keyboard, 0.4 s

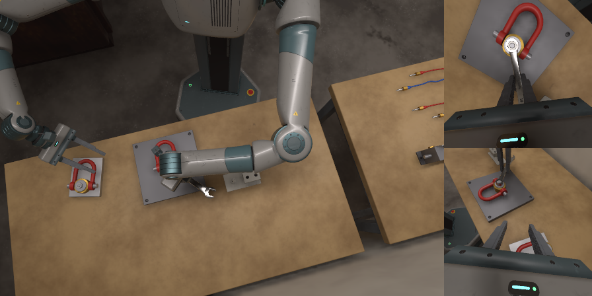R -455 991 172, 58 76 -28, -43 0 -90, 60. L -141 1045 124, 1 100 -1, 55 0 83, 19. Camera 1976, 0 98 22, 100 0 0

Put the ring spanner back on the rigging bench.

L> d2 r1 w4 q3 x19
